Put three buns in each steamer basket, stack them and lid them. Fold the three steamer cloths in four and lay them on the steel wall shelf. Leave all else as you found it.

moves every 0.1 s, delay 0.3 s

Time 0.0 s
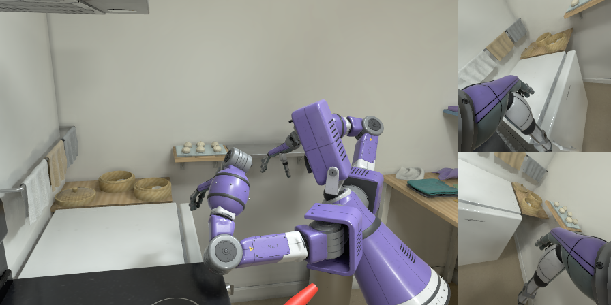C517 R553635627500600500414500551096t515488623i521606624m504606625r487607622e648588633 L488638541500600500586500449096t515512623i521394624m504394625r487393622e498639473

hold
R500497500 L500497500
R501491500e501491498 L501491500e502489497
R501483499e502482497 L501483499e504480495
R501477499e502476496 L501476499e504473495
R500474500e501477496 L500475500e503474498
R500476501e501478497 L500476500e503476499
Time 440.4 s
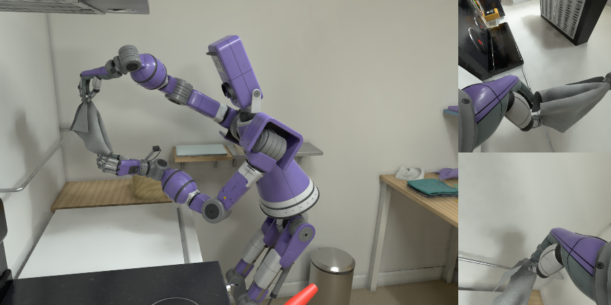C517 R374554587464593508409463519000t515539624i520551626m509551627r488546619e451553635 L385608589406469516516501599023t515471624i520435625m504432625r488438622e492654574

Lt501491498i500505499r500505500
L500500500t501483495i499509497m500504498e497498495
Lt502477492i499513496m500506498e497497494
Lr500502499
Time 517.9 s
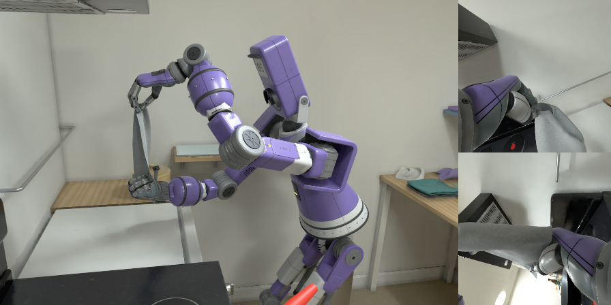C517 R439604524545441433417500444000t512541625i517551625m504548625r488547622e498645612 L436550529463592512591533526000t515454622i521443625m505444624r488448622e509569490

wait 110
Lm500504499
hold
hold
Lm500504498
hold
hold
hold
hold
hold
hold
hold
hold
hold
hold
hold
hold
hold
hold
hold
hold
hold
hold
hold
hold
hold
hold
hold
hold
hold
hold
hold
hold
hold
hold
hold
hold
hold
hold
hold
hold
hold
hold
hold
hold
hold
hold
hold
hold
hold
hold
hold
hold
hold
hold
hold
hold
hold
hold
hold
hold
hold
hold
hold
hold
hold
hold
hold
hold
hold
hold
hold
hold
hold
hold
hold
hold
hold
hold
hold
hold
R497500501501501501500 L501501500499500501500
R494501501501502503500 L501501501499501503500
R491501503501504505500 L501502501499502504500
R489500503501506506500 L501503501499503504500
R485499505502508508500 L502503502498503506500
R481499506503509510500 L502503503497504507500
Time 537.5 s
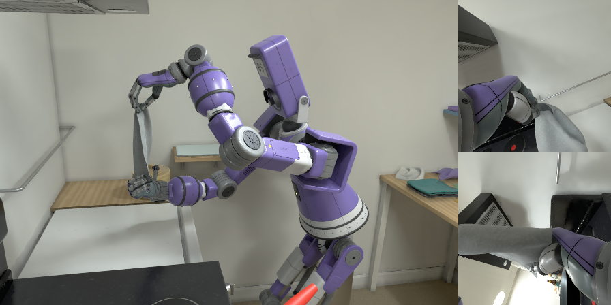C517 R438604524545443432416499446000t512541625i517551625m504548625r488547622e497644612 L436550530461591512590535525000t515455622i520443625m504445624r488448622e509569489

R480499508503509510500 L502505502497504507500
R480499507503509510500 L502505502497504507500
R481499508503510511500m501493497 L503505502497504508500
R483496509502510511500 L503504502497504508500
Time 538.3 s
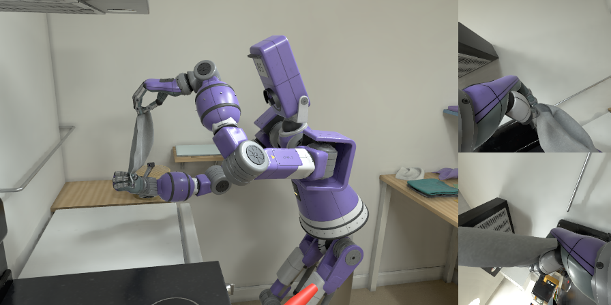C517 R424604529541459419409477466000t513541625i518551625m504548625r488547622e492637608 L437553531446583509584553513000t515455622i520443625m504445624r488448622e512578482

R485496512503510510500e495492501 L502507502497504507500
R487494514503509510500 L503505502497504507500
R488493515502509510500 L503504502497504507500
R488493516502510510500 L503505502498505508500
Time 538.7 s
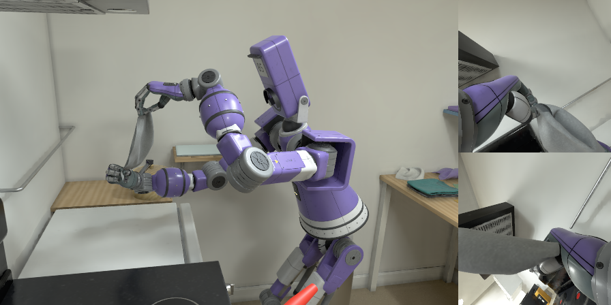C517 R417602533535467412409465477000t513540625i518551626m505548626r488547622e489633609 L437554532437577509578562505000t515454622i520443625m504445624r488448622e515581478

R488493515503510510500 L502504502498505508500
R488492515503509511500 L502504501497504508500
R490491515503509511500 L502504502497504507500
R492491515502509510500 L503504502497504507500
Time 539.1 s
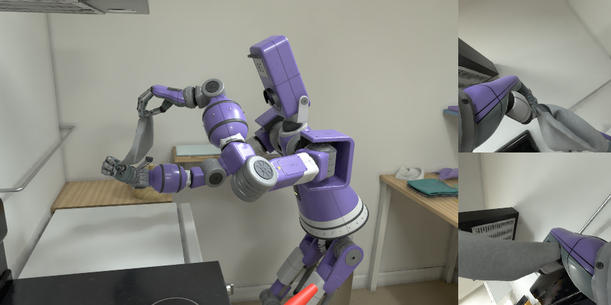C517 R411600538527474407413452488000t513540625i518551626m505548626r488547622e487630610 L438556533430571510571570498000t515454622i520443625m504445624r488448622e517586475

R494491517502510510500 L503504502497504507500
R495489517503510511500 L502503502497504508500
R495490518503510511500 L502504501497504508500
R495490517502509510500 L502504501497504508500
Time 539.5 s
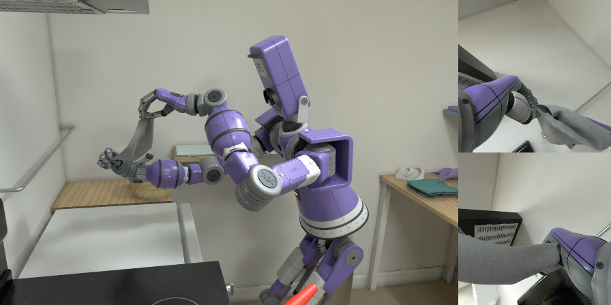C517 R406596544517481403420439497000t513540625i518551626m505548626r488547622e485628612 L439557534424564511563577490000t515454622i520443625m504445624r488448622e520591472

R497490517502509510500 L502505501497504507500
R499488518503509511500 L502506502497505507500
R500488519503509511500 L502505502498505508500
R501488519502509510500 L502504502498504508500
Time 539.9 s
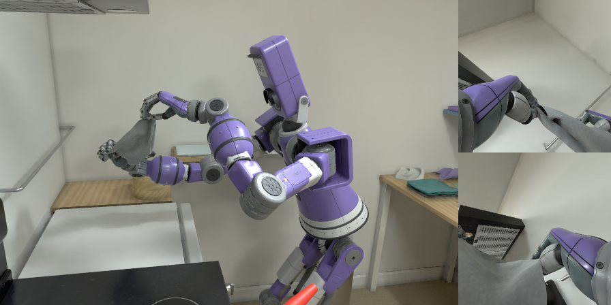C517 R403592552505487401432427507000t513540625i518551626m505548626r488547622e485629616 L440559535417554513552584482000t515454622i520443625m504445624r488448622e524596470

R502489517502509510500 L502504501497504507500
R502489516502509510500e502505510 L502504502497504507500
R504488517503509511500 L502504502497504508500
R506489518503509511500 L501505502497504508500
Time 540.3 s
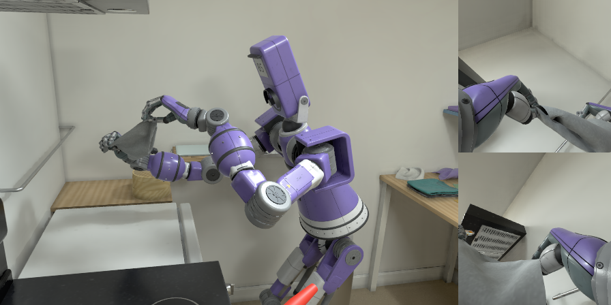C517 R402588559495490401444418511000t513540625i518551626m505548625r488547622e486631618 L440560536413547516543587476000t515454622i520443625m504445624r488448622e526600468

R508488518502510511500 L502504502497504508500
R508489515502509510500 L502505502497504507500
R507490513502508509500 L502504501498504506500
R506493511502507508500 L501503501498503505500
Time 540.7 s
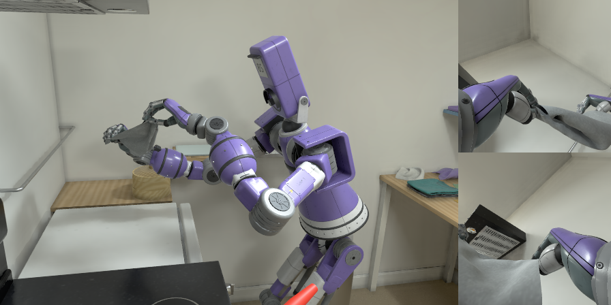C517 R403583566483492402459410515000t514540625i518551626m505548625r488547622e487633623 L441561537410538519532590470000t515454622i520443625m504445624r488448622e529604467

R505495509501505506500 L500502501498502504500
R503496506501503504500 L500502501499502503500
R502497503 L500501500
hold
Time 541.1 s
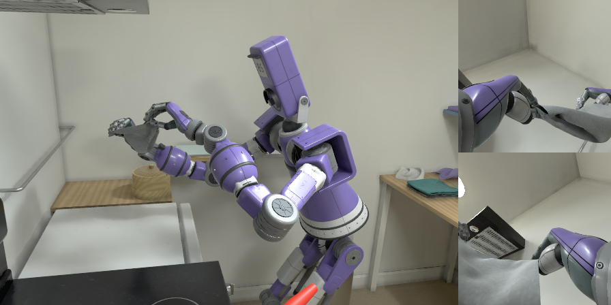C517 R405579572472491404473405517000t514540625i517551626m505548625r488547622e489636625 L442563537407531522522591465000t515454622i520443625m504445624r488448622e531608466

hold
hold
hold
hold
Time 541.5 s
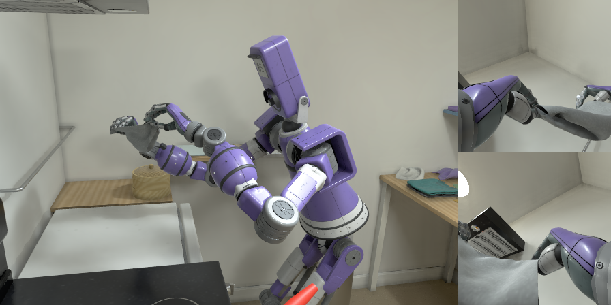C517 R406578574470491405477404516000t514540625i517551626m505548625r488547622e489637625 L442563538407529524519591464000t515454622i520443625m504445624r488448622e531609466

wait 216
R500499501501501502500 L499501500
R501497501502502503500 L499503500
R502495501504503505500 L498506501
R502494500505503507500 L498508502
R502493501507504509500 L497510502
R503492501508505510500 L496511502
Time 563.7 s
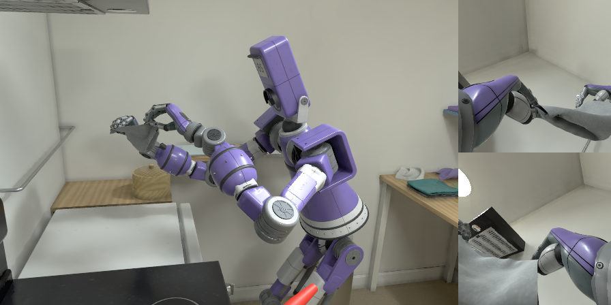C517 R406577574469491405479403516000t514540625i517551626m505548625r488547622e489636625 L441563537407529523519591464000t516455622i520443625m504445624r488448622e531609467

R504491501508505510500 L496511503
R504490501508505511500 L496511504
R504490502508505511500 L496512504
R503491502508505510500 L496512503
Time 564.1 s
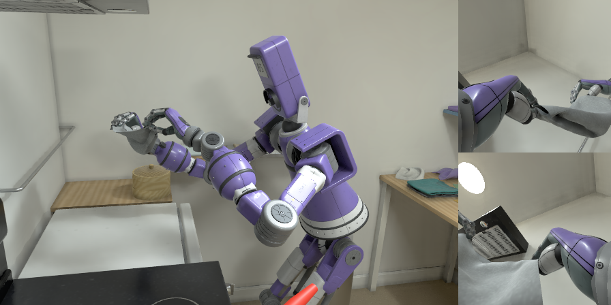C517 R407575574464495407492401508000t514540625i517551626m505548625r488547622e488635627 L440567538407529524519591464000t516455622i520443625m504445624r488448622e531612468

R503491501509505510500 L496511503
R504491501509506511500 L495511503
R504491501508506511500 L495510503
R504492501508505511500 L495511502
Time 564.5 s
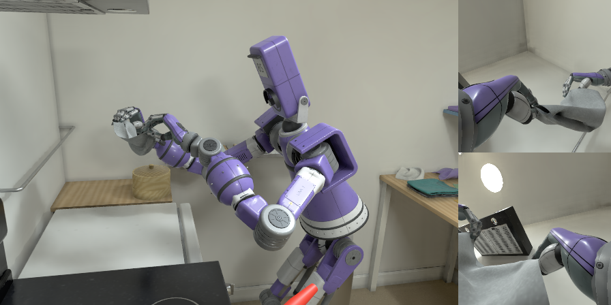C517 R408571575458499409507400497000t514540625i517551626m505547625r488547622e486632629 L438572540407529524519591464000t516455622i520443625m504445624r488448622e531617470

R504492501508505511500 L496510501
R503492501508505511500 L496511502
R503492501508505510500e497492509 L497510502
R502493501508505510500 L497509502
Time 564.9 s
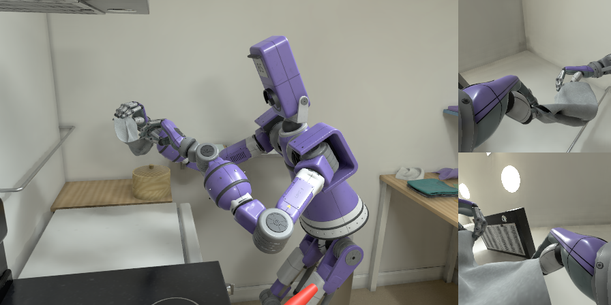C517 R409567576451502413522404485000t514540625i517551626m505547625r488547622e485630631 L436576541407529524519591464000t516455622i520443625m504445624r488448622e530620472

R502493501509505511500 L497509502
R502494500509505511500 L497508502
R503493500509506510500 L497510501t501491496i500510496m500502499r500499500
R504492501509506509500 L496512502t500502500i500503499m500498501r500495500
